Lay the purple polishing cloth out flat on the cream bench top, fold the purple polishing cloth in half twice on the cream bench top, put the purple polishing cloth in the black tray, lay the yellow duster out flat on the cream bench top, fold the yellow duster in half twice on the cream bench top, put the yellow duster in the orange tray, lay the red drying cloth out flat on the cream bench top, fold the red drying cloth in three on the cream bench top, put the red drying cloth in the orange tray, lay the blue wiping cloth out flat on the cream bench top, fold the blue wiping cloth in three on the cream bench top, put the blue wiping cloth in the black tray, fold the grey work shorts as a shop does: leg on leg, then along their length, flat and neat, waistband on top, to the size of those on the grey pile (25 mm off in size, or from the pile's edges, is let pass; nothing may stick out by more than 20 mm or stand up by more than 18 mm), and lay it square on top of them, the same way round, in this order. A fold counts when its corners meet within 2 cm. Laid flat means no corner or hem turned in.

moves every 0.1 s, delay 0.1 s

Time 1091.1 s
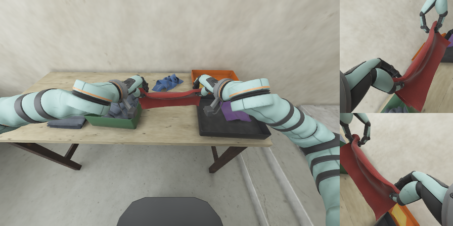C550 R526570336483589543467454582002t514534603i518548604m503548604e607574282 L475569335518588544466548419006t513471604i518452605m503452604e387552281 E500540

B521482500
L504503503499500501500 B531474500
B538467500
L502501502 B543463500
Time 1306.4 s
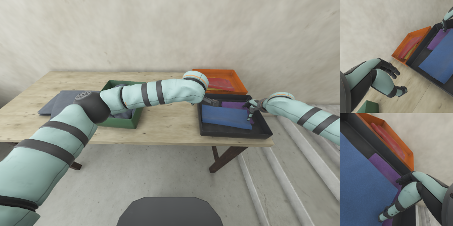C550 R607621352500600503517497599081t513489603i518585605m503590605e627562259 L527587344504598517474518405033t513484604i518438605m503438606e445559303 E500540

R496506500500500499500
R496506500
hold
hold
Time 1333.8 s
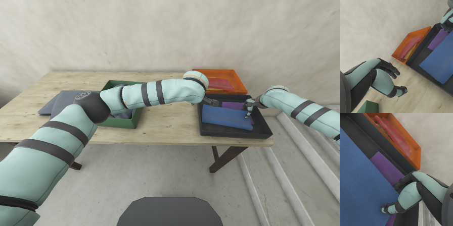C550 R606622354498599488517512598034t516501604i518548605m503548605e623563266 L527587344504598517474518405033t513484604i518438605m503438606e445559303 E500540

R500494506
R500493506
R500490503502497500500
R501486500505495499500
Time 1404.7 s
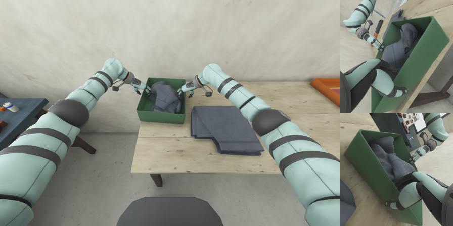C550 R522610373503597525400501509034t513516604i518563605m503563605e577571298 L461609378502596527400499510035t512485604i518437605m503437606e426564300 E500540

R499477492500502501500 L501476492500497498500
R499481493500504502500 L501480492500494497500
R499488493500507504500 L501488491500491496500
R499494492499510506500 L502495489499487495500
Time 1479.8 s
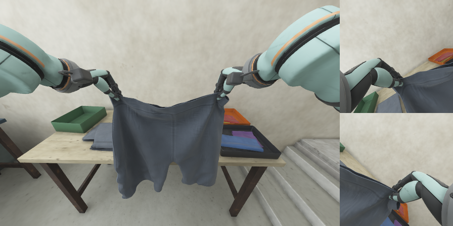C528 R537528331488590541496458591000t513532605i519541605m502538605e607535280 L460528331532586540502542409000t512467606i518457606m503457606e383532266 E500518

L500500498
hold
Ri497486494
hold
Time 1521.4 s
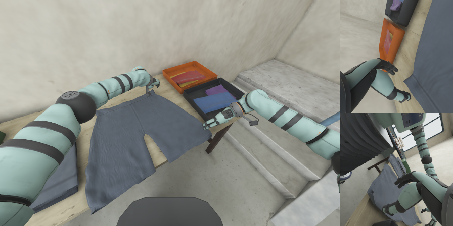C550 R548612324463592512414471458061t513503604i518576605m503576605e618574268 L472613396468587537424499435061t513497604i518424605m503423605e434558303 E500540

R499510501497497490500t500512500i500489500m500489500 L500508503498502500500t500488500i500511500m500511500
R499511501496497488500t500512500i500488500m500488500 L500509504497503500500t500488500i500512500m500512500
R499509500497497487500t500503500i500496500m500495500 L500509504497503499500t500495500i500502500m500501500
R500509500497497487500t500505500i500497500 L501506503498502499500t500501500i500501500m500502500
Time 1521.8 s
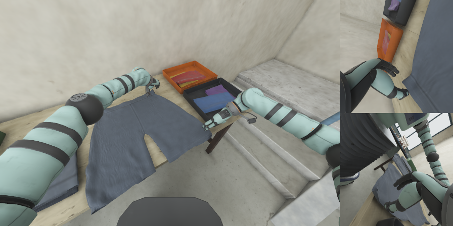C550 R548616325474596507412480456042t513512605i518566605m503566605e616572272 L472615398469588535422497437042t513488605i518433605m503433606e440561303 E500540

R500509500497497489500t500501500i500498500m500498500 L500505500499501500500t500501500i500501500e533501497
R500505500498498493500t500504500i500496500m500496500 L500504497t500493499i500507499m500505499
Ri500498500m500499500 Lt500498500i500502500m500502500e507500499
R499501499t501510498i500493499m500497499 Lt500496500i500502500m500502500
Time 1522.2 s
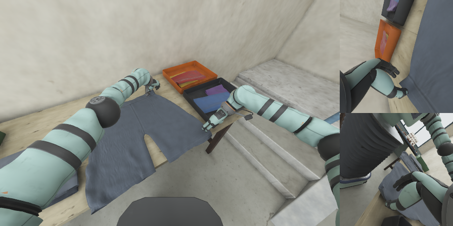C550 R549619325489599503412492453035t513515605i518563605m503563605e612570277 L472618399470589534421497439038t513486604i518436605m503435605e451562302 E500540

Rt500501500i500499500m500499500 Lt500501500i500499500
Rt500507499i500495499m500496499
Rt499497500i500502500m500499500 Lt500501500
Rt500498500 L499500499501500501500e492501501
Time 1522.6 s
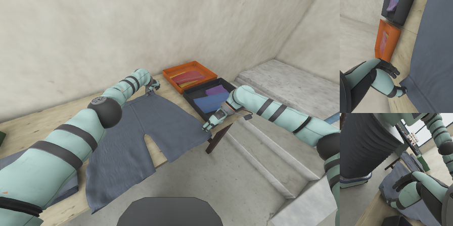C550 R549619325490599503412492453027t513520604i518559605m503561605e612570277 L472618399470589534421497439034t513484604i518437605m503437605e452562302 E500540

R499502499 L500501499503500501500
R499503499500500501500 L500504497506500502500
R499504499 L500507496508500503500
R499506499e498499502 L500509496508500502500
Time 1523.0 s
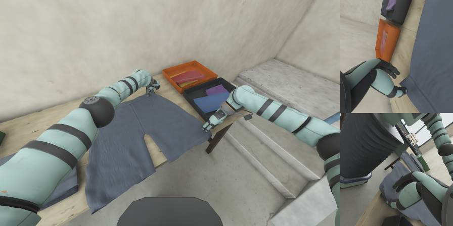C550 R549620325489599503412491453029t513519604i518560605m503560605e612571277 L472618399468587538421498439035t513485604i518437605m503437605e444563302 E500540

R499507499 L500508497506500501500
R500508499 L500508498503500500500
R500509499 L499509498
R499508499 L499507498
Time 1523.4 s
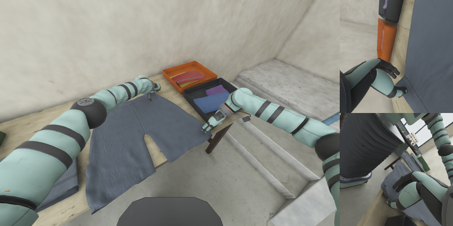C550 R549623325489599502412491453029t513519604i518560605m503560605e612571277 L472622399466582545421501438035t513485604i518437605m503437605e440564302 E500540

R498506499 L500505499
R499504499 L500504499
L499502498
hold
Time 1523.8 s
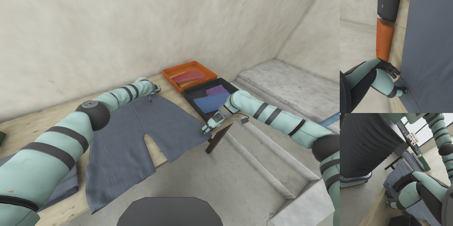C550 R548625325489599502412491453029t513519604i518560605m503560605e611573277 L472625399466582545421501438035t513485604i518437605m503437605e442566302 E500540

hold
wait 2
R499502499 L499501498
R498503498 L498503497
hold
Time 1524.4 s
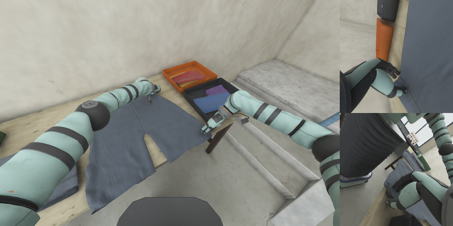C550 R548626325489599503412491453029t513519604i518561605m503560605e611573277 L472625399466582545421501438035t513485604i518437605m503437605e442566302 E500540

hold
Rt500500501
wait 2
R498503498t500505500i500496500m500496500 L498501498t500495500i500504500m500505500
R497503498 L496501497
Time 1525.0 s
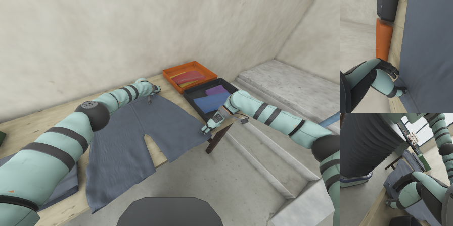C550 R548626325489599503412492453030t513518605i518560605m503560605e611573278 L472626399466582545421501439034t513484604i518437605m503437605e441567302 E500540

R497503498t500506499i500496500m500496500 L495501497i500504500m500505500
R496502497499500501500t500506499i500496500m500496500 L496501497t500496500i500504500m500505500
R496502497t501506500i500496500m500496500 L495501497i500504500m500505500
R497501497i500496500m500496500 L496501497t500497500i500504500m500505500
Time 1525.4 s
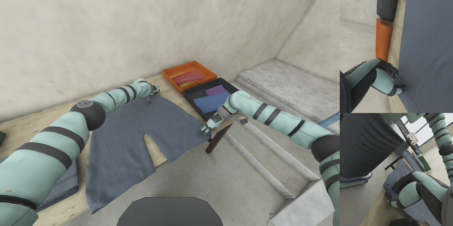C550 R547626324489599502412491454020t512522604i518555605m503555605e611573277 L470626398466582546421501438023t513478604i517441605m503444605e438566302 E500540

R497501497t501504500i500496500m500496500 L496501497t500496500i500504500m500505500
R497501497t500505500i500496500m500496500 L495501497i500505500m500505500
Rt500505500i500496500m500495500 Lt500497500m500505500
Rt500506500i500495500m500495500 Lt500497500i501505500m500506500
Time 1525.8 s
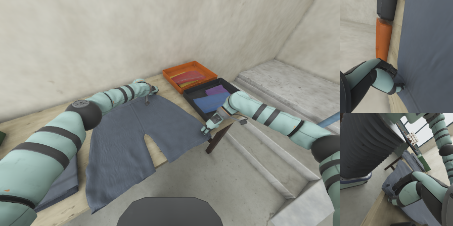C550 R546626323489599502412491453012t512526605i518551605m503550605e611573277 L469625397466582546421502438013t513474604i517446605m503450606e435566302 E500540

Rt500506500i500495500m500495500 Lt500496500i501505500m500506500
Rt500507499i500494499m500495500 Lt500496500i500506500m500506500
Rt501507499i500493499m500495500 Lt500496500i500506499m500506499
Rt501507499m500495500 Lt500496500i500507499m500506499
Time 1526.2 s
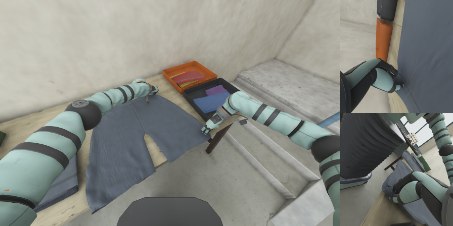C550 R546626323488599502412491453002t512530605i518547606m503544605e611574277 L469625397466582546421502438004t513470604i517450606m503457606e435566302 E500540

Rt501507500i500494499m500495500 Lt500495500i500506500
Rt501502499i500493498 Lt500494500i500505500
Lt500493499i500507498m501503499
Rt502511497i499495498m501496498 Lt500497499i500508498
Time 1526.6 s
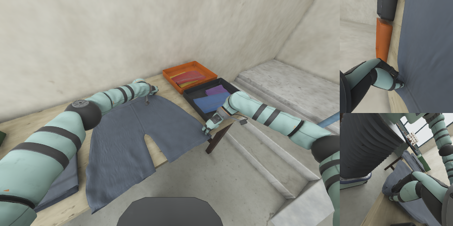C550 R546625323488599502412491454000t511530606i519544606m503541607e611574277 L469625397466582546421502438001t513470606i518454606m502459606e435566302 E500540

Rt502520494i498491496m501494496 Lt500490497m501505498
Rt503526490i498487494m501492495 Lt501483494i499511496m501507496
Rt503526490 Lt502476491i498515494m501509495
Lt502475490m501509495
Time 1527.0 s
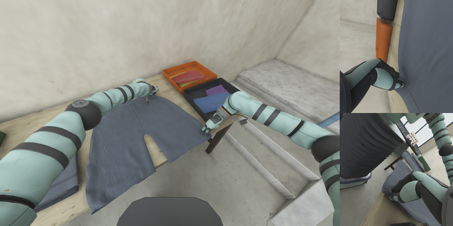C550 R546625323488599502412491454000t511532605i516544606m503541606e611574277 L469625397466582546421502438000t513470606i518456606m503460606e435566302 E500540

Li497514494
Lt502475490
hold
hold
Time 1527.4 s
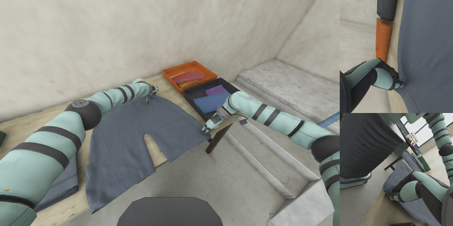C550 R546625324488599502412491454000t510532606i515544606m503542607e611574277 L469625397466582545421501438000t512469605i518458605m503460606e435566302 E500540

Li498514494
hold
R499499500501501501500 L500500498
R499494500501501503500 L500497498
R499488499502502506500 L499493498501500499500
R498483497503503508500 L499489497502499498500t502481493i498510496m501507496
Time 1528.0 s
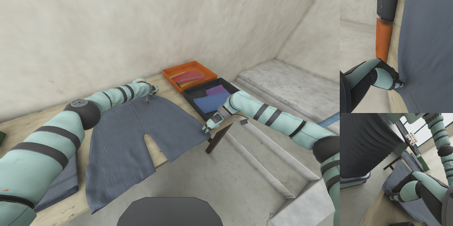C550 R546624324486599503412489454000t510532606i515544606m503542607e612573276 L469625397466582545421501438000t512469605i518458605m503460606e434565302 E500540

R498481497503503508500 L499488497502499498500t502486495i499507497m501505497
R498480497502502506500 L498488497501500498500e491489501
R497480497502501504500 L498488498501501498500
R495481497501501501500 L498488498501501498500t502484495i498507497m500506497
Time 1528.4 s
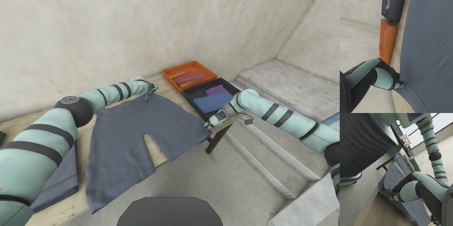C550 R545615323476597508411482457000t510532606i515544606m503542607e616572273 L469619396468582547422505438000t512469606i519458605m504460606e430561302 E500540

R496483497 L498491498t501485496i498506498
R496487498501500499500 L498494498
R497493498 L499496498
R499498499500500500500
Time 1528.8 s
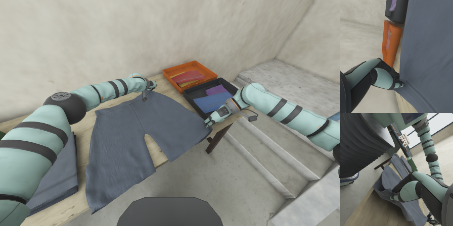C550 R544608322476597510411482458000t510532606i515544606m503542607e617568272 L468615396470582548421507439000t512469606i518457606m503460607e427558302 E500540

Li499508497
hold
hold
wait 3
R498494497t505526489i501485493 L498497497501501499500t502485495
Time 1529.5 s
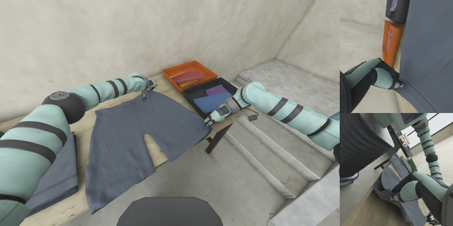C550 R543607322476597510411482458000t510532606i515544606m503542607e617568273 L468615396470582548421507439000t512469606i518457606m503460607e426558302 E500540

R495487495500500499500t505527488i501484493m502489494 L496493496501501498500
R492480493501500498500 L494490496501501498500t502483494i499509496
R490475491501500498500 L493487496501502498500t502484495
R489472490501501498500i496487494 L492486495501502497500
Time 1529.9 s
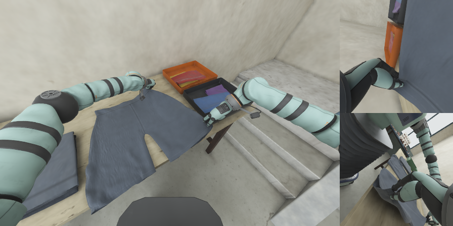C550 R541600320478597511411484458000t511534605i520542605m501542607e618565273 L466611395472582549421509440000t512468606i519457606m503459607e423557301 E500540

R488472490501501498500 L491486495501501497500t502484494
R485474490501500498500 L490486494501501498500t502481493i498511496m501508496
R482476490501500498500i498486493 L490487493501501498500t502479492i497513495
R482477488501500498500 L489487492501502498500t502477491i497514494m501509495
